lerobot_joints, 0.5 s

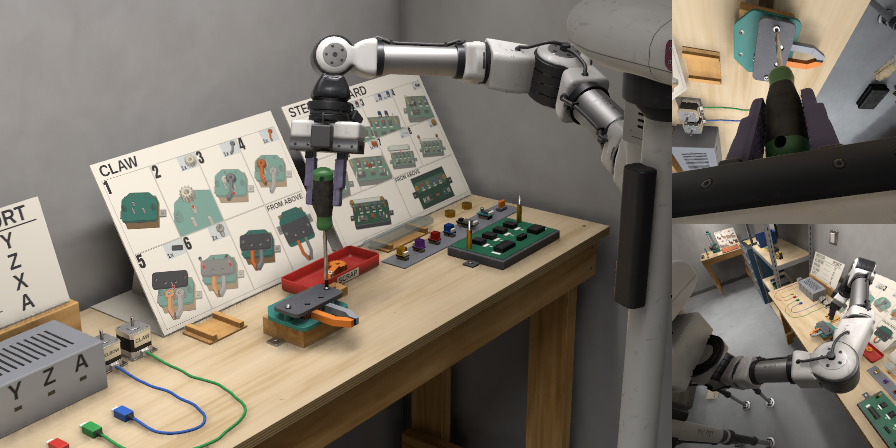R joints 18 105 -86 85 123 -88 -69, 690 299 216, -25 23 -94, -67 -74 0, 33. Torso joints 661. Camera -815 1041 796, 84 -42 -35, -46 -89 -3
{"j1.pos": 17.5, "j2.pos": 104.5, "j3.pos": -86.2, "j4.pos": 84.5, "j5.pos": 122.9, "j6.pos": -87.9, "j7.pos": -69.1, "grip.pos": 30, "t1.pos": 661.5}

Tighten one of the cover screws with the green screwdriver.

{"j1.pos": 22.0, "j2.pos": 106.2, "j3.pos": -86.8, "j4.pos": 92.0, "j5.pos": 120.3, "j6.pos": -78.7, "j7.pos": -45.3, "grip.pos": 21, "t1.pos": 661.2}
